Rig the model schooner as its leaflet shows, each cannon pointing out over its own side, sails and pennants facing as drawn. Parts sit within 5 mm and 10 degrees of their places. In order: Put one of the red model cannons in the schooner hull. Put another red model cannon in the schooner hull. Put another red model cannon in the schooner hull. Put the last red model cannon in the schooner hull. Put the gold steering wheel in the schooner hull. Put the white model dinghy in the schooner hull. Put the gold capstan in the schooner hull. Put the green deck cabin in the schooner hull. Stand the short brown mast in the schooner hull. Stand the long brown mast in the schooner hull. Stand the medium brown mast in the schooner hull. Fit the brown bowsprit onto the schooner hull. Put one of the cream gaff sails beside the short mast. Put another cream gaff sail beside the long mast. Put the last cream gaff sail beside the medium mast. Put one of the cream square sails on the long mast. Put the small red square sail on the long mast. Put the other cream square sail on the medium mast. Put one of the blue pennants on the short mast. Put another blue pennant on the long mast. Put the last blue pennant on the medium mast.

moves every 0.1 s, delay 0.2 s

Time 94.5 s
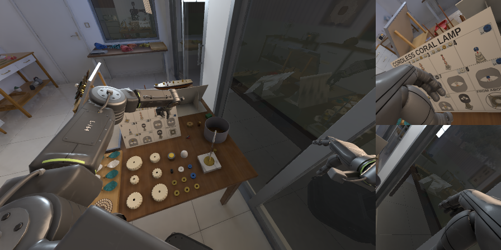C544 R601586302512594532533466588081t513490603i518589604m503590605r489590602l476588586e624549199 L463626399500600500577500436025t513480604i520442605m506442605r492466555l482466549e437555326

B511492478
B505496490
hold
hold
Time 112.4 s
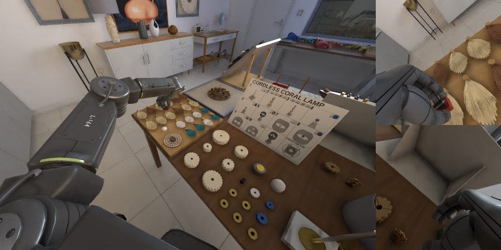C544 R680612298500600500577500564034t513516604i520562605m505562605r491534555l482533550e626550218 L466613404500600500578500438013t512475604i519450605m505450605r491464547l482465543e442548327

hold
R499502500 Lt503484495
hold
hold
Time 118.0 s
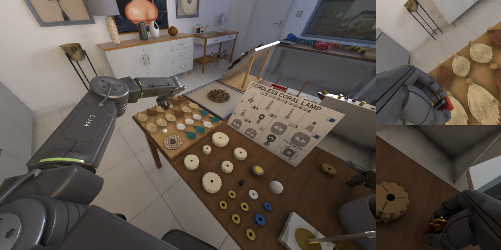C544 R677640302500600500591500541012t513526605i520550605m505550605r492535548l482534543e623562233 L466612404500600500578500438013t512475604i520450605m505450605r491464547l482465543e442549327

R499469499r500501499e500474501 L499470499e502474500
R499470499e499474502 L499471499e503475500
R499472499e499474503 L499472499e503474501
R499472500e499473504 L499472499e503473501
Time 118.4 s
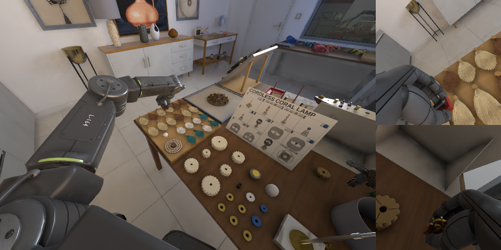C544 R677639302500600500591500541012t513526605i520550605m505550605r492536547l482535543e624561233 L466611404500600500578500438013t512475604i520450605m505450605r491464547l482465543e442549327

R499472499e499473504 L499472499e503474500
R498473499e499475503 L499473499e503476501
R498472499e499475503 L499473499e503475501
R499471499e499474503 L499472499e503474501
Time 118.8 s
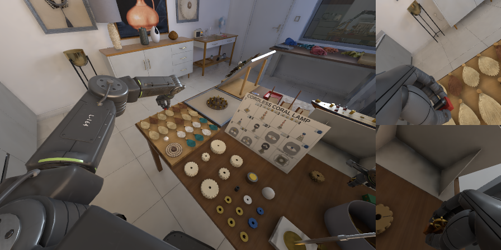C544 R677639302500600500591500541012t513526605i520550605m505550605r492536547l482535543e623561233 L466611404500600500578500438013t512475604i520450605m505450605r491464547l482465543e442549327

R499470499e499472503 L499471499e503473500
R499470499e499472503 L499470499e503473500
R498470499e499473503 L499470498e503473500
R498469499e499473503 L499470498e503473500
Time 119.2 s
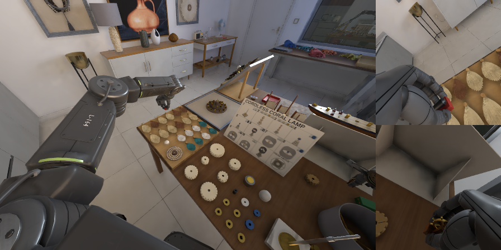C544 R677639302500600500591500541012t513526605i520550605m505550605r492536547l482535543e623561232 L466611404500600500578500438013t512475604i520450605m505450605r491464547l482465543e442548327

R499470499e499473503 L499471499e503473500
R499470499e499473504 L499471499e503474501
R499470499e499472503 L499471499e503473500
R498470499e499473503 L499471499e503473500
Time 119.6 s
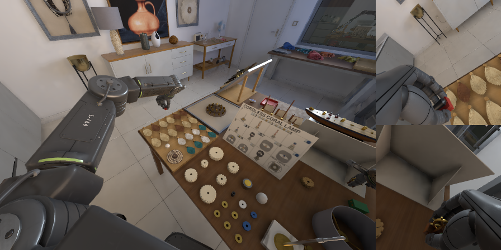C544 R677639302500600500591500541012t513526605i520550605m505550605r492536547l482535543e623560232 L466611404500600500578500438013t512475604i520450605m505450605r491464547l482465543e442548327

R498470499e499473503 L498471499e503473500
R498471499e499473504 L498471499e503473500
R499470499e499472504 L499471498e503473500
R499472499e499474504 L499473498e503475500
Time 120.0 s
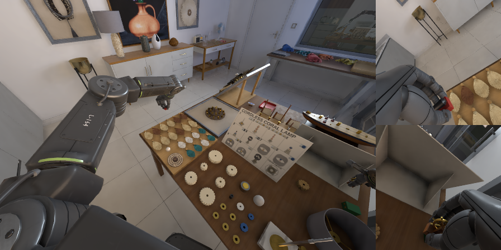C544 R677639302500600500591500541012t513526605i520550605m505550605r492536547l482535543e623562232 L466611404500600500578500438013t512475604i520450605m505450605r491464547l482465543e442549327

R499473499e499476503 L499474499e503476500
R498474499e499476503 L499474499e504476501
R498474499e499475505 L499475499e504476501
R498477499e498476506 L499478498e504477501
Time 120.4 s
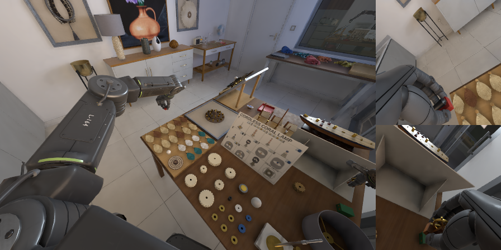C544 R677639302500600500591500541012t513526605i520550605m505550605r492536547l482535543e623561232 L466611404500600500578500438013t512475604i520450605m505450605r491464547l482465543e442549327

R499482499e498482506 L498483498e504481500
R499488499e499490505 L498488499
R499493499e499496503 L499493499
L499496499t502483495i499507498m500507497
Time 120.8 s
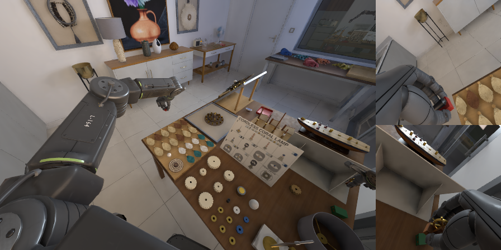C544 R677641302500600500591500541012t513526605i520550605m505550605r492536547l482535543e623561233 L466613404500600500578500438013t512475604i520450605m505450605r491464547l482465543e442549327

hold
hold
hold
R488494496500499500500t501517494i498492497m500493497 L499502496500504500500
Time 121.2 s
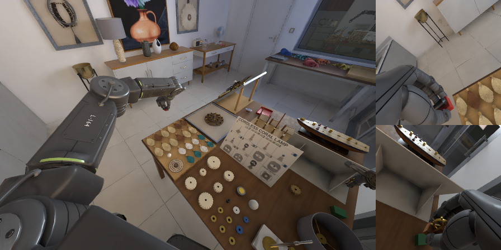C544 R677641302500600500591500541012t513526605i520550605m505550605r492536547l482535543e623561233 L466613404500600500578500438013t513475604i520449606m505449605r491464547l482465543e442548327

R476489493500498499500t502518494 L500506494501509500500
R461484489501496499500i498491497 L500511492501515500500
R449481486501495499500 L499515490502519500500
R440481485501494500500 L498519489502522500500
